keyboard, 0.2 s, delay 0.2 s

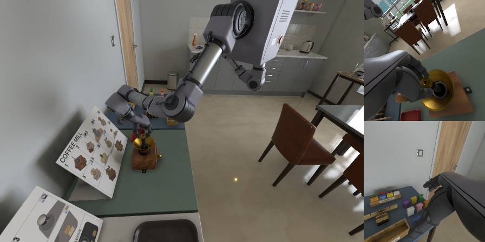R 132 349 1250, -54 82 -19, -65 -27 71, 96, tips 15 -12 123, 26 105 124, 5 106 125, -16 106 122, -40 102 103. L -169 565 652, -1 100 0, -95 -1 -31, 26, tips 14 -26 125, 22 -67 126, 5 -67 125, -12 -43 56, -28 -40 51. Base. Camera 759, 4 57 82, 100 -6 0

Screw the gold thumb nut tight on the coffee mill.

L> d1 q23 z11 thumb 1 -2 0 index 0 2 0 ring 0 1 2 little 1 1 4
